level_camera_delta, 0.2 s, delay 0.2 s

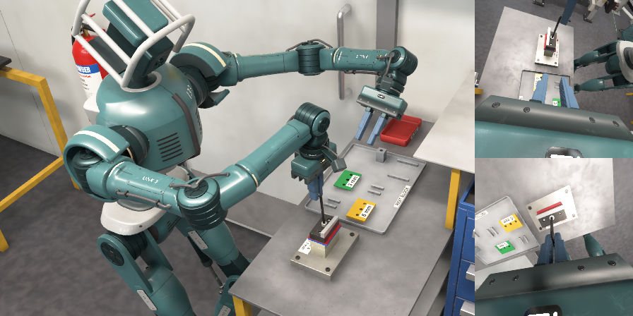R 71 926 1059, 0 100 0, -69 0 -73, 5. L 212 895 1215, -51 70 -50, -76 -10 64, 24. Base. Camera 1117, -7 60 80, 99 12 0

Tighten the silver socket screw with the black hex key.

R513501505499592500495 L500500500 B500500500
